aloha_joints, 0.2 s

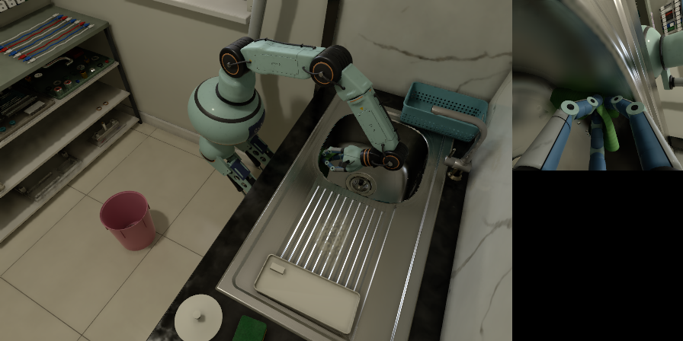R joints 10 58 66 -8 103 -131, 375 -117 785, -85 0 -53, -28 85 45, 6, tips 0 0 146, 4 16 146, -15 7 142. Torso joints 182. Base. Camera 543 -959 1714, -31 56 -77, 88 47 -1
[0.182, 1.006, 1.149, -0.136, 1.801, -2.284, 0.04, 0.000, 0.000, 0.146, 0.004, 0.016, 0.146, -0.015, 0.007, 0.142, 0.182, 0.000, 0.000, 0.000]

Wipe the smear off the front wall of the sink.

[0.182, 1.003, 1.155, -0.137, 1.797, -2.283, 0.10, 0.000, 0.023, 0.130, -0.019, -0.011, 0.123, 0.000, 0.000, 0.132, 0.182, 0.000, 0.000, 0.000]
